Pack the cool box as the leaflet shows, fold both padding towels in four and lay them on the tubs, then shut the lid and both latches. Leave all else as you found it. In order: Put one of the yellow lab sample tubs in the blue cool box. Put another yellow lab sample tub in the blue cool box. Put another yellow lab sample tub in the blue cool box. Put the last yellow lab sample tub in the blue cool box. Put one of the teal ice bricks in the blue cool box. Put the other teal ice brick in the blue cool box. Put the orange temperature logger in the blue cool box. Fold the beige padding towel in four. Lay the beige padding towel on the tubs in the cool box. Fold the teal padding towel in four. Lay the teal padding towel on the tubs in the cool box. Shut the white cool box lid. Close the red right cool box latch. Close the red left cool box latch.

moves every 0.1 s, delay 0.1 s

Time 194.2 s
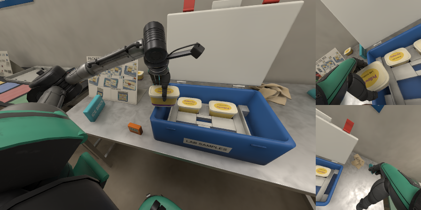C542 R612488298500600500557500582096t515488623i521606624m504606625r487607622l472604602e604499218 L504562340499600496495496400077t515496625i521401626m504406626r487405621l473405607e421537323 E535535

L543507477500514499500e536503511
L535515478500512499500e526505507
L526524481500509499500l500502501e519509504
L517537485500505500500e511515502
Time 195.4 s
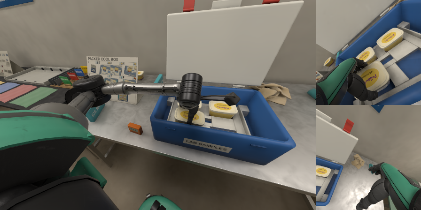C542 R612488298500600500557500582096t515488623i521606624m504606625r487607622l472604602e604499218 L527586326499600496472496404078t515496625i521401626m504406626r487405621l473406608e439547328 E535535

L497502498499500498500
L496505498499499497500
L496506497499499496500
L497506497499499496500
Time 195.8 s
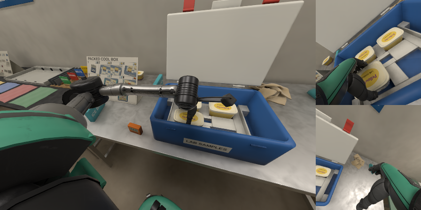C542 R612488298500600500557500582096t515488623i521606624m504606625r487607622l472604602e604499218 L526588326502600495473496404078t515496625i521401626m504406626r487405621l473406608e437548328 E535535

L497504497499499497500
L499502498
hold
hold
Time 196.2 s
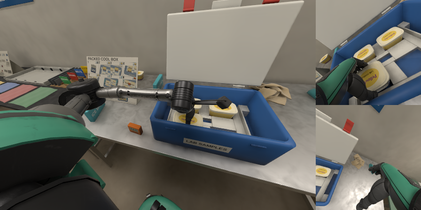C542 R612488298500600500557500582096t515488623i521606624m504606625r487607622l472604602e604499218 L525590325505600494474496404078t515496625i521401626m504406626r487405621l473406608e434549326 E535535

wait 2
L500500500500501499500
L500502501t499474498r500506501l501502501
L499504501500502499500
L498504501
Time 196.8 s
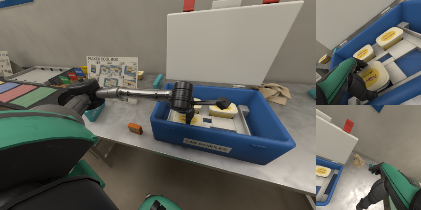C542 R612488298500600500557500582096t515488623i521606624m504606625r487607622l472604602e604499218 L525591325506600494473496404078t515496625i521401626m504406626r487406622l473406608e433549326 E535535

L499505500
L500504500
L500504500
L500504500
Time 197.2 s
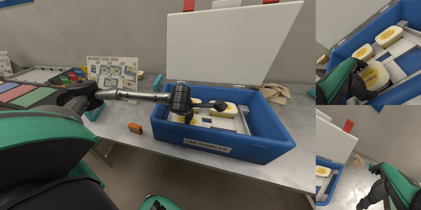C542 R612488298500600500557500582096t515488623i521606624m504606625r487607622l472604602e604499218 L525593325506600494471496404078t515496625i521401626m504406626r487406622l473406607e432550326 E535535

L500504500
L500504499
L500504499
L501505499
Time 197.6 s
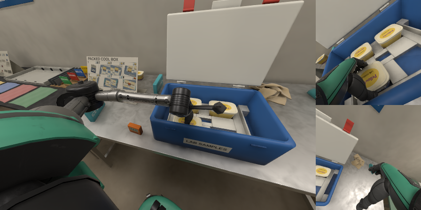C542 R612488298500600500557500582096t515488623i521606624m504606625r487607622l472604602e604499218 L525596325506600494471496404078t515496625i521401626m504406626r487406622l473406607e432551325 E535535

L501505499
L500505499
L500498500i499510502r501505500l501503501
hold
